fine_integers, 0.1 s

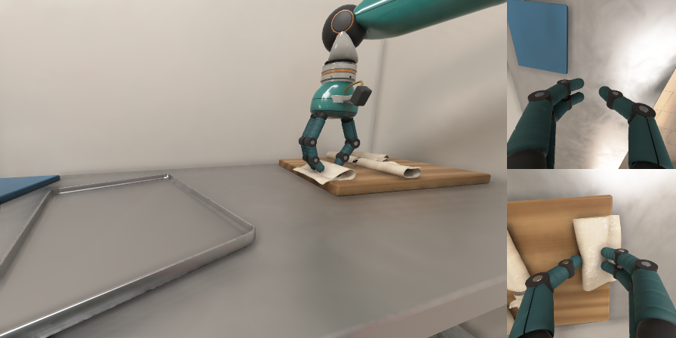R 507 -287 889, 0 5 -100, 10 99 5, 27, tips 0 -23 146, 12 22 146, -12 22 146. L 442 367 982, 17 1 -99, -98 -6 -17, 21, tips 0 20 145, 12 -19 146, -12 -19 146. Base. Head -18 12. Camera 184 -29 960, 93 -30 -21, -31 -95 0
50737,-28680,88937,-1588,-31354,-811,2726,0,-2272,14571,1152,2168,14636,-1151,2160,14635,44187,36716,98231,-21963,20595,-1799,2119,0,1959,14523,1151,-1882,14650,-1152,-1857,14634,0,0,0,-3126,2092

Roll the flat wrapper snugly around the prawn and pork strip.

50726,-28739,88936,-1589,-31379,-664,2863,0,-2436,14569,1151,2331,14634,-1151,2326,14633,44189,36717,98228,-21963,20595,-1798,2127,0,1956,14528,1151,-1912,14681,-1152,-1864,14629,8,-7,0,-3122,2092
